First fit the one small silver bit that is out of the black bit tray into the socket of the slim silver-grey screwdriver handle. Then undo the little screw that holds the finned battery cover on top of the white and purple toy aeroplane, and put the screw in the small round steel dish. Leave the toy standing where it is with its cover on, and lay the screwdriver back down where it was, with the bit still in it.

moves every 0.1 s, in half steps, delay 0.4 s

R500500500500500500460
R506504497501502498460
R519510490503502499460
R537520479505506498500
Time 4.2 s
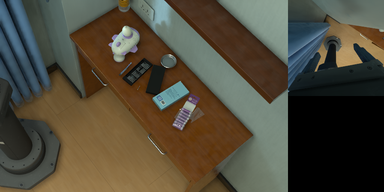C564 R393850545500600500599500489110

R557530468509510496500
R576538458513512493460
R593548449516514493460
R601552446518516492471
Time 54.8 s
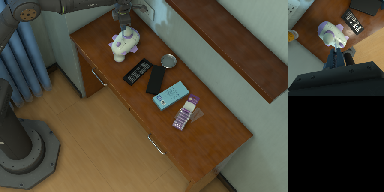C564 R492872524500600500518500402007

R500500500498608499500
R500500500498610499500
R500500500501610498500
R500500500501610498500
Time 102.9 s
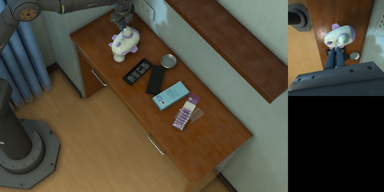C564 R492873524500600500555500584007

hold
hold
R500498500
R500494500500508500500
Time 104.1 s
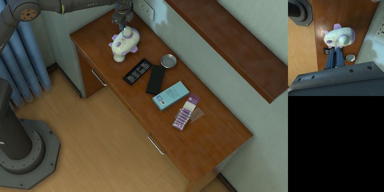C564 R492872524500600500558500582007

R500500500500610500500
R500500500500610500500
R500500500500608500500
R500500500499608502500
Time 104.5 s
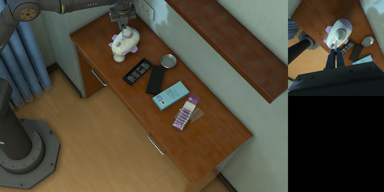C564 R492872524500600500599500515007

R500500500499608502500
R500500500500610500500
R500500500500610500500
R500500500500608500500
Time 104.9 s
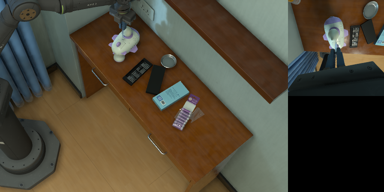C564 R492872524500600500579500438007

R500500500498608499500
R500498500498606499500
R500500500500606500500
R500500500500610500500
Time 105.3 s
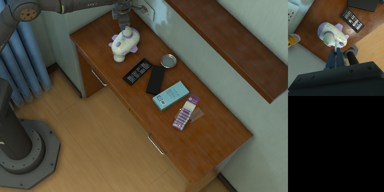C564 R492872524499600500508500400007

R500500500500610500500
R500500500501610498500
R500500500501608498500
R500500500500600500500
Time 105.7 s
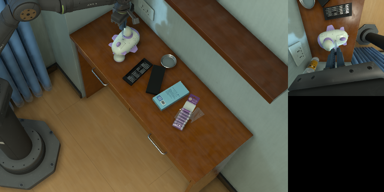C564 R492872524500600500435500424007

R500500500500564500500
hold
R500500500500504500500
hold
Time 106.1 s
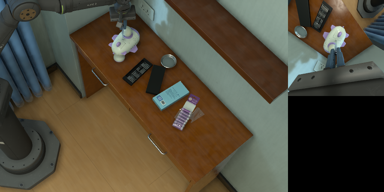C564 R492872524500600500400500495007

hold
hold
R500500500500484500500
R500500500500472500500
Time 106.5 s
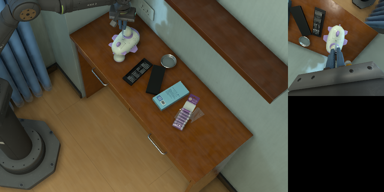C564 R492872524500600500401500515007

R500500500500480500500
hold
hold
hold
hold
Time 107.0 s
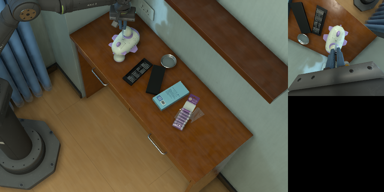C564 R492872524500600500400500504007

R500502500
R500504500
R500506500
R500506500500498500500
R500504500500492500500
R500504500500480500500
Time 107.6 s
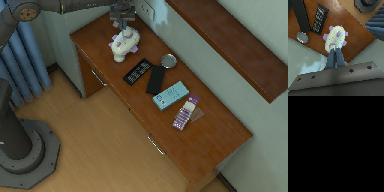C564 R492872524500600500400500502007

R500504500500446500500
R500504500500412500500
R500504500500394500500
R500504500500392500500
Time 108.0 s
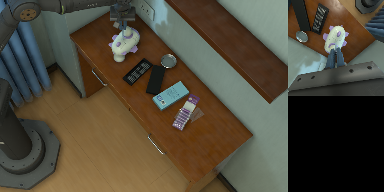C564 R492873524500600500400500497007

R500504500500394500500
R500504500500394500500
R500504500499392502500
R500504500499390502500
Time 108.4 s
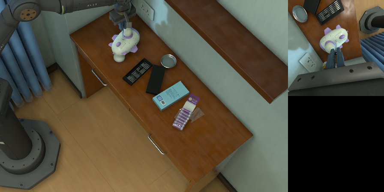C564 R492873524500600500422500437007

R500504500500394500500
R500504500500392500500
R500504500500392500500
R500504500500392500500
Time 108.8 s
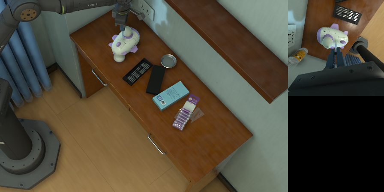C564 R492873524500600500490500401007

R500504500500392500500
R500504500500390500500
R500504500500392500500
R500504500500394500500
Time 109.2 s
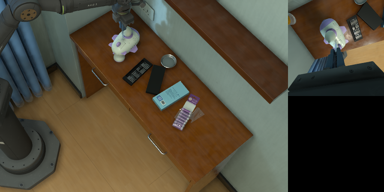C564 R492873524500600500564500423007

R500504500500392500500
R500504500500394500500
R500504500500394500500
R500504500500394500500
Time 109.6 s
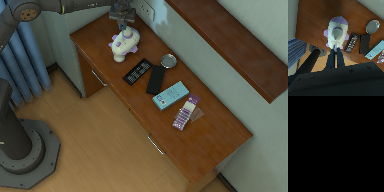C564 R492873524500600500600500493007

R500504500500394500500
R500504500500392500500
R500504500500392500500
R500504500500398500500
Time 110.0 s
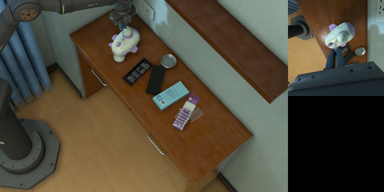C564 R492873524500600500574500567007

R500504500500438500500
R500504500500476500500
hold
hold
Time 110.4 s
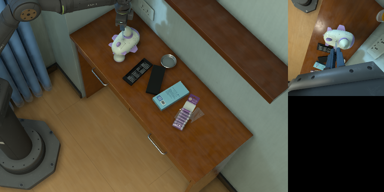C564 R492873524500600500505500600007

R500498500
R500494500500508500500
R500492500500546500500
R500496500500586500500
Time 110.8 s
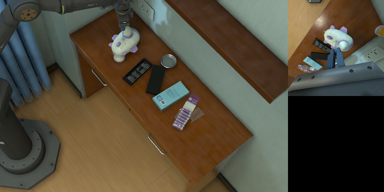C564 R492873524500600500485500599007

R500498500500604500500
R500500500500608500500
R500500500500608500500
R500500500500608500500
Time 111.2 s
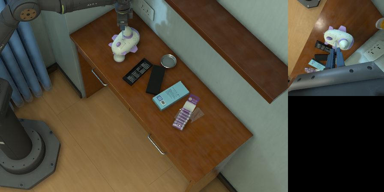C564 R492872524500600500508500600007

R500500500498608499500
R500500500498610499500
R500500500500608500500
R500500500500608500500
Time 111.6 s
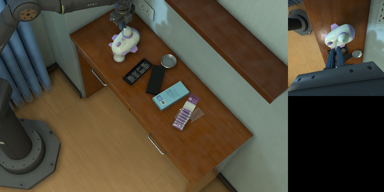C564 R492872524500600500577500564007

R500500500500608500500
R500500500500610500500
R500500500500608500500
R500500500500610500500
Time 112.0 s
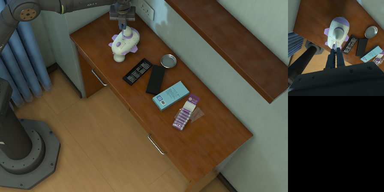C564 R492872524500600500599500488007

R500500500500608500500
R500500500500608500500
R500500500500608500500
R500500500500610500500
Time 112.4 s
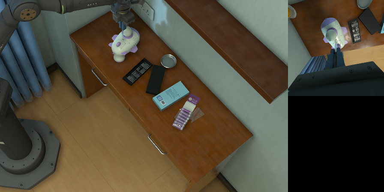C564 R492872524500600500559500419007

R500500500500608500500
R500500500500610500500
R500498500500608500500
R500498500500608500500
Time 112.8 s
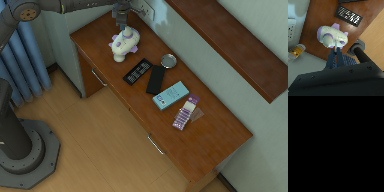C564 R492872524500600500482500402007

R500500500498610499500
R500500500498602499500
R500500500500566500500
R500500500
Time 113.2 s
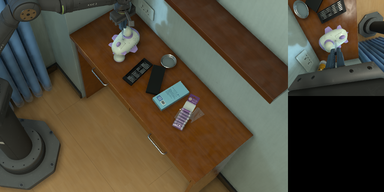C564 R492872524500600500417500445007

hold
hold
hold
R502500501
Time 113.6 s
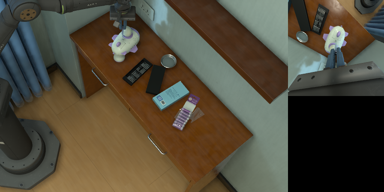C564 R492872524500600500400500501007

hold
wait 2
R500502500500502500500
R500506500
R500508500
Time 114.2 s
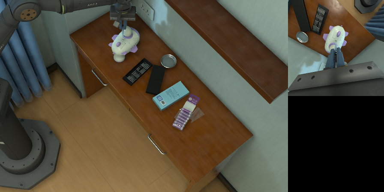C564 R492872524500600500400500501007

R500506500500498500500
R500504500500492500500
R500504500500480500500
R500504500500444500500
R500504500500410500500
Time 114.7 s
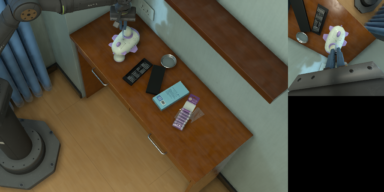C564 R492873524500600500400500502007

R500504500500396500500
R500504500500394500500
R500504500500392500500
R500504500500392500500
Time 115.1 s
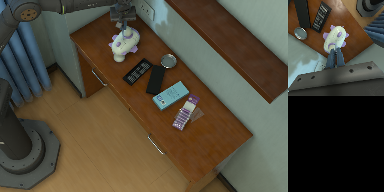C564 R492873524500600500402500482007

R500504500500394500500
R498504499500394500500
R498504499500392500500
R500504500499392502500
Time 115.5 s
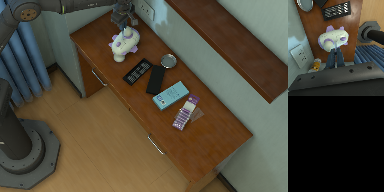C564 R492873524500600500444500417007

R500504500499394502500
R500504500500392500500
R500504500500394500500
R500504500500394500500
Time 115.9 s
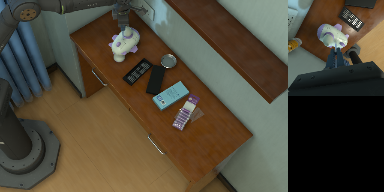C564 R492873524501600500521500402007

R500504500500390500500
R500504500500392500500
R500504500500394500500
R500504500500392500500
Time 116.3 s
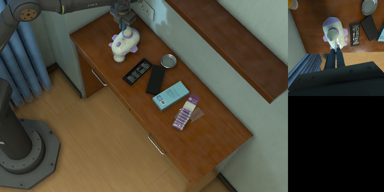C564 R492873524500600500584500446007

R500504500500394500500
R500504500500392500500
R500504500500390500500
R500504500501392498500
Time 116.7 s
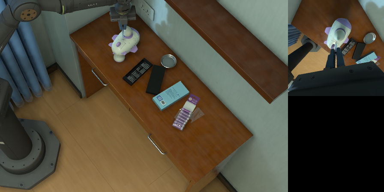C564 R492873524500600500597500523007

R500504500501394498500
R503504499500400500500
R502504501500438500500
hold
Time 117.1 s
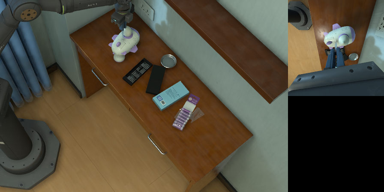C564 R492873524499600500551500586007

hold
hold
R502498501
R502494501501508498500
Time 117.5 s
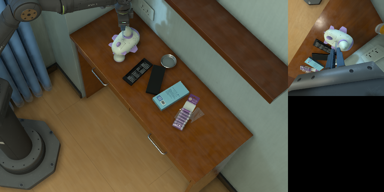C564 R492873524499600500487500599007

R500492500501544498500
R500494500500586500500
R500498500500604500500
R500500500500608500500
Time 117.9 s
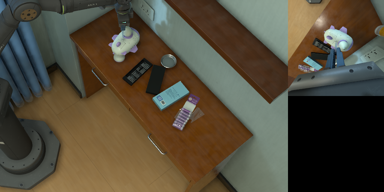C564 R492873524500600500486500599007

R500500500500610500500
R500500500499610502500
R500500500499608502500
R500500500500610500500
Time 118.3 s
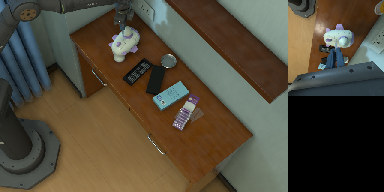C564 R492872524500600500537500593007

R500500500500608500500
R500500500500608500500
R500500500500608500500
R500500500498610499500
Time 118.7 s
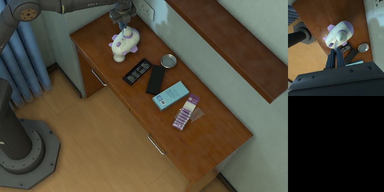C564 R492872524500600500593500537007

R500500500500608500500
R500500500500608500500
R501498498500606500500
R500500500500608500500
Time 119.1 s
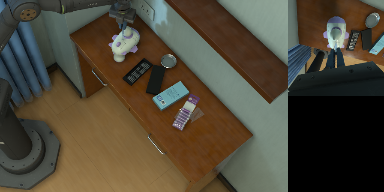C564 R492872524500600500591500458007

R500500500500610500500
R500500500500608500500
R500500500500608500500
R500500500500608500500
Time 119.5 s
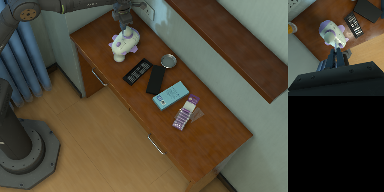C564 R492872524500600500533500406007

R500500500500610500500
R500500500500608500500
R500500500500610500500
R500500500500600500500
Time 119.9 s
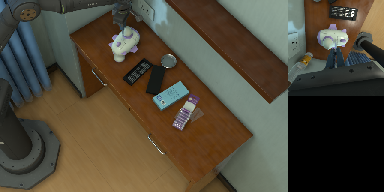C564 R492872524500600500454500411007

R500500500500564500500
hold
R500500500498504499500
hold
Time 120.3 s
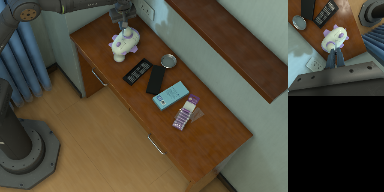C564 R492872524500600500404500473007

R500500500500500500500
hold
hold
R499500502
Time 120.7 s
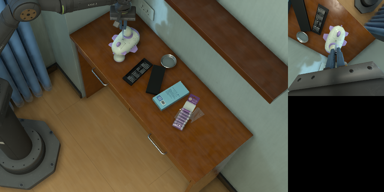C564 R492872524500600500400500501007

hold
hold
hold
R500502500
R500504500
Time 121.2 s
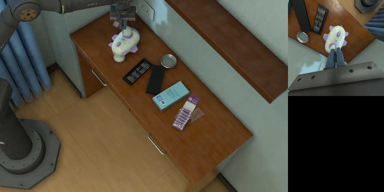C564 R492872524500600500400500501007

R500506500
R500506500
R500504500500492500500
R500504500500480500500
R500504500500446500500
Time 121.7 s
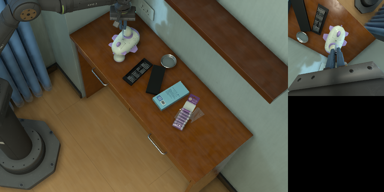C564 R492873524500600500400500501007

R500504500500412500500
R500504500500396500500
R500504500500390500500
R500504500500394500500
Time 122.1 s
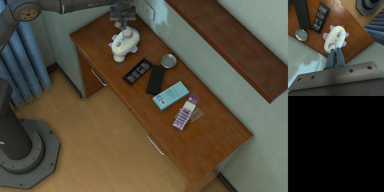C564 R492873524500600500401500489007

R500504500500392500500
R500504500499392502500
R498504499499392502500
R498504499500394500500
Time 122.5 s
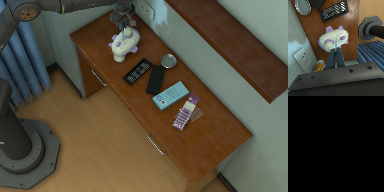C564 R492873524500600500436500424007

R500504500500392500500
R500504500499392502500
R500504500500392500500
R500504500500394500500
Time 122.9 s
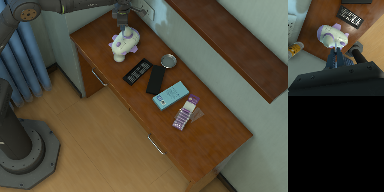C564 R492873524500600500510500401007

R500504500500392500500
R500504500500392500500
R500504500500394500500
R500504500500394500500
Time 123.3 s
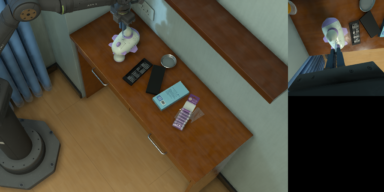C564 R492873524500600500578500438007

R500504500500392500500
R500504500500392500500
R500504500500394500500
R500504500500392500500
